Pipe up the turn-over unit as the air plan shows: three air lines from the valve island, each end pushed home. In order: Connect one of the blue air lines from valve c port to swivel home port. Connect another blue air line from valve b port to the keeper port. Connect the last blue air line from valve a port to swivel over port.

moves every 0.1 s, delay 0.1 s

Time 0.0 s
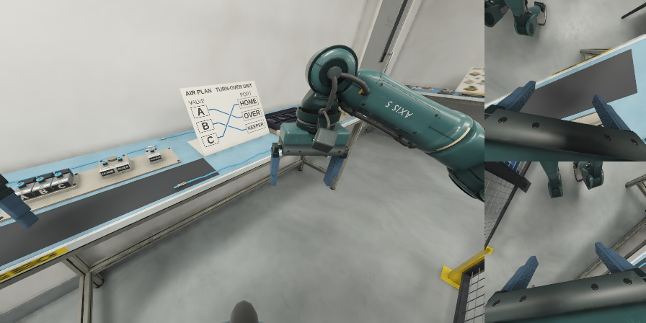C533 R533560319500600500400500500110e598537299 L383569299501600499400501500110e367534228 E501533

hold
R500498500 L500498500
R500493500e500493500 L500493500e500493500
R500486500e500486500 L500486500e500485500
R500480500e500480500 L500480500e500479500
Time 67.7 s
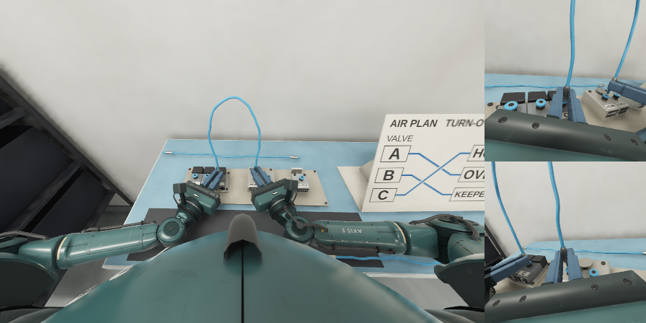C548 R511602332459506591591500541010e607586273 L482606333543503590590501457010e388585262 E500548

hold
L502510500
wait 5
L501505501499500500500
L501508500498501501500
L502508500497501501500
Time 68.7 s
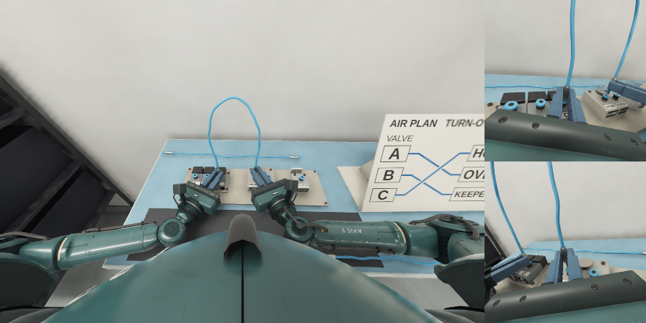C548 R511602332459506591591500541010e607586273 L482606333543502590590501457010e389586262 E500548

hold
L502507500
L501506500
hold
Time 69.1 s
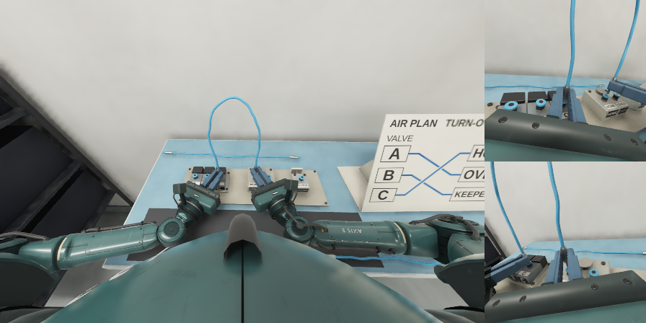C548 R511602332459506591591500541010e607586273 L482606333543503590590501457010e388586262 E500548

hold
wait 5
L501505499
L501504499
L501503499
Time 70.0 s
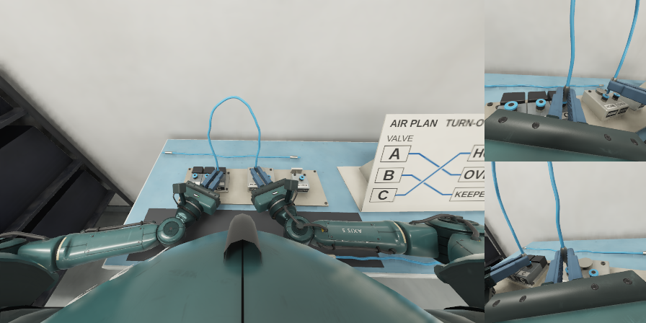C548 R511602332459506591591500541010e607586273 L482606333543503590590500457010e388585262 E500548

L501502500
L501501500
L501499500
L500498499
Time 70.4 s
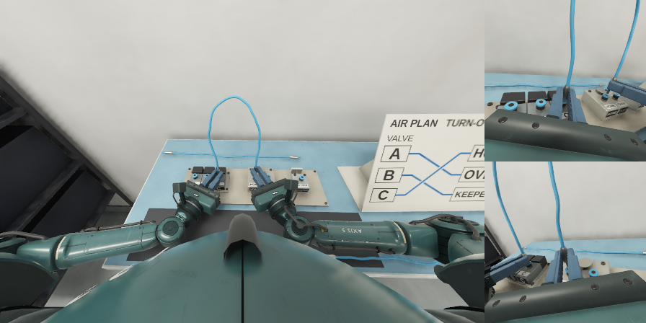C548 R511602332459506591591500541010e607586273 L482606333543504590590500457010e388585262 E500548

L500497499
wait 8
L500496499
L500494499
hold
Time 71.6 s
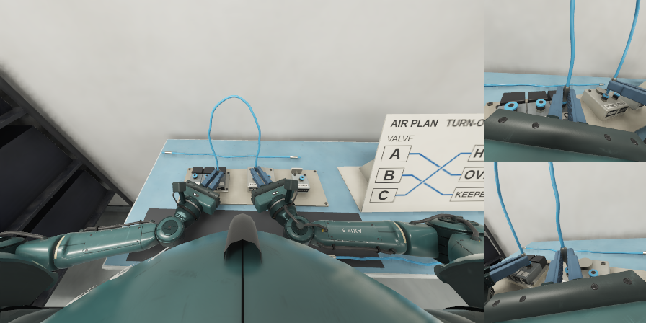C548 R511602332459506591591500541010e607586273 L482606333543506590590500456010e388585262 E500548

hold
hold
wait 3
L500496499
R499501499 L500498499
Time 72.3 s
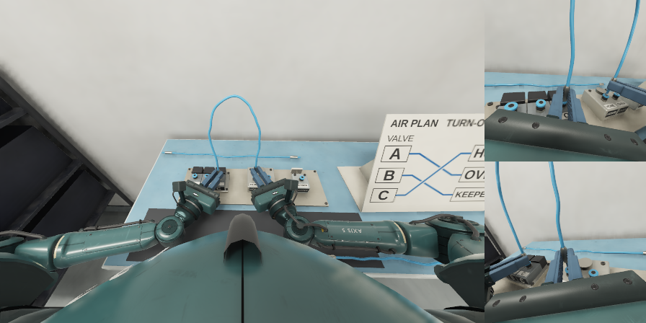C548 R511602332459506591591500541010e607586273 L482606333543506590590500456010e388585262 E500548

R499502500 L500499499
L501500499
R500501500 L501501499
hold
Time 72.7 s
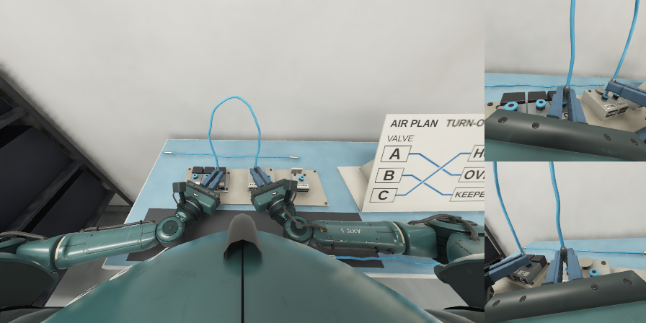C548 R510602332459506591591500541010e606586273 L482606333543505590590500457010e388585262 E500548

hold
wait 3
R500502500
R500505500
R500507500
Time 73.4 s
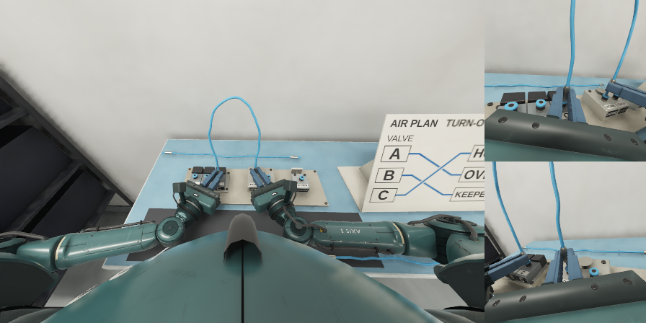C548 R510603332459506591591500541010e606586273 L482606333543505590590500457010e388585262 E500548

R500508500
R500509500
R499507500
R499505500
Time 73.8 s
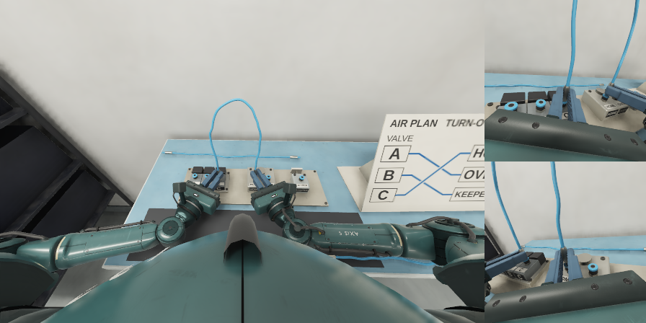C548 R511605332460506591591500541010e606587272 L482606333543505590590500457010e388585262 E500548

R499507500
R499508500
R499508501
R499509501
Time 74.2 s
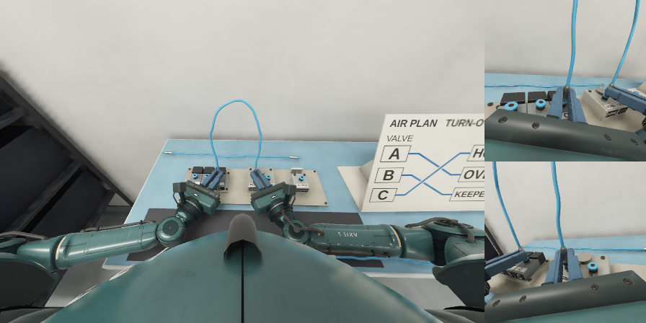C548 R511605332460504591591500540010e606588272 L482606333543505590590501457010e388585262 E500548

R499509501
R499508501
hold
R499508501
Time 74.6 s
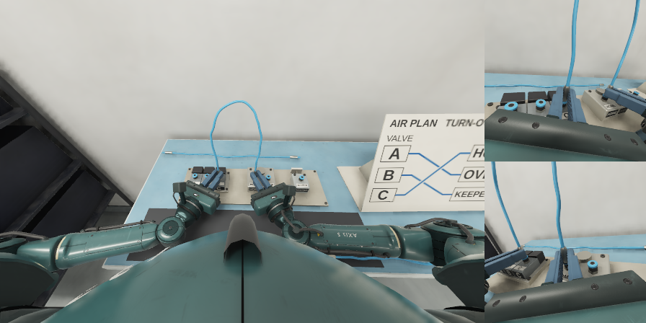C548 R511606332460505591591500540010e606588272 L482606333543505590590501457010e388585262 E500548

R499509501
R499510501
hold
hold
R500504501498500499500
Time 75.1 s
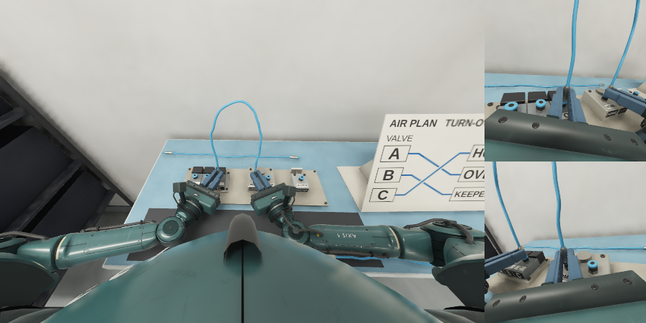C548 R511606332460504591591500540010e605588272 L482606333543505590590501457010e388585262 E500548

R499506502
hold
R499504501498499499500
R499503501
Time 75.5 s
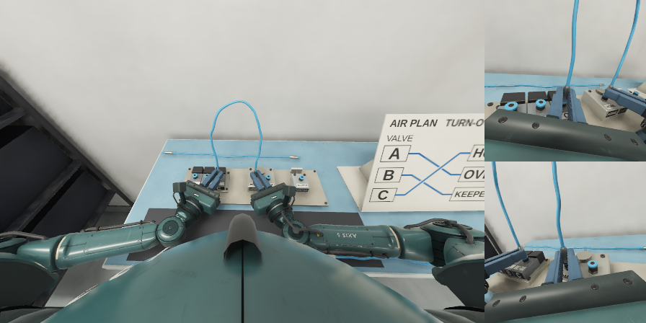C548 R511606332460504591592499540010e605588272 L482606333543504590590501457010e388585262 E500548

R499501500
R499499500
R498498500499500500500
R498496500
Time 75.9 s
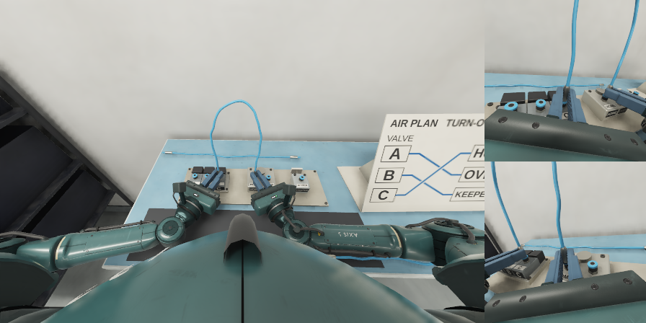C548 R511606332459506591591499541010e606588272 L482606333543505590590500457010e388585262 E500548

R498495500
hold
hold
hold
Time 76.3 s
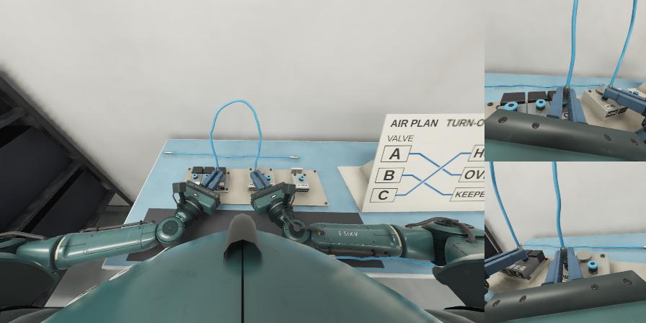C548 R511606332460507591591499540010e606588272 L482606333543505590590500457010e388585262 E500548

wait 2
R499497500 L501502499
R499498500 L500503499
R499500500 L500504499
R499502500 L500505499
R500504501 L501506499
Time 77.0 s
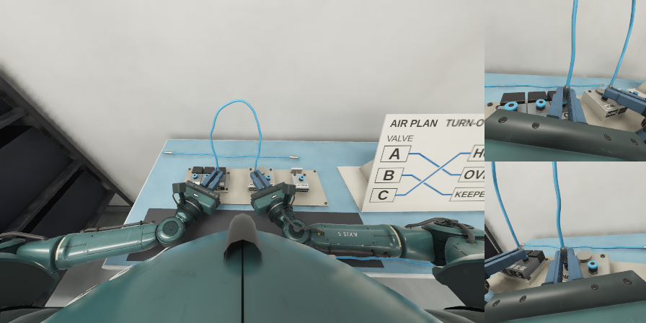C548 R511606332460506591591500541010e606588272 L482606333543504590590500457010e388585262 E500548

R500506501 L501507499
hold
hold
hold
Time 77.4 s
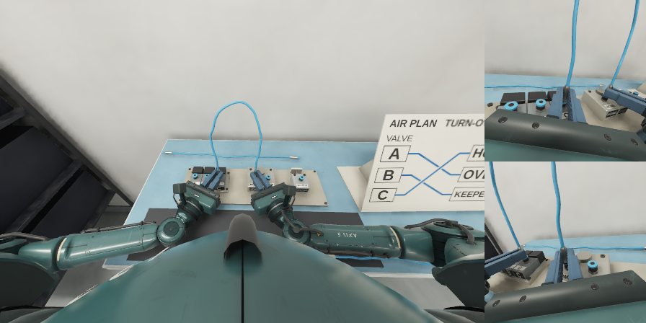C548 R511606332459505591591500541010e606588272 L482606333543503590590501457010e388586262 E500548

hold
R500505501 L500505499
R500504501 L500504500
R500502501 L500503500
R500501501 L500502500
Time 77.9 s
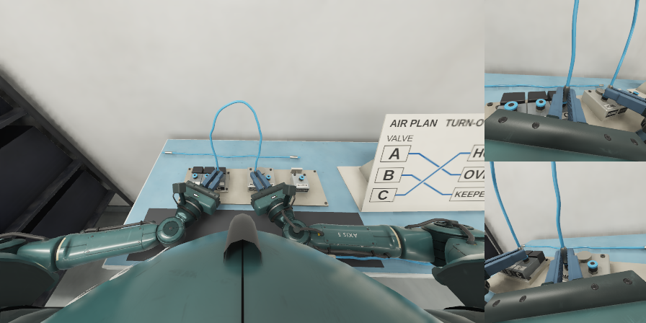C548 R511606332459505591591500541010e606588272 L482606333543504590590500457010e388585262 E500548

L500501500
hold
R500501501
hold
R500501501500500500520 L500501500500500500520
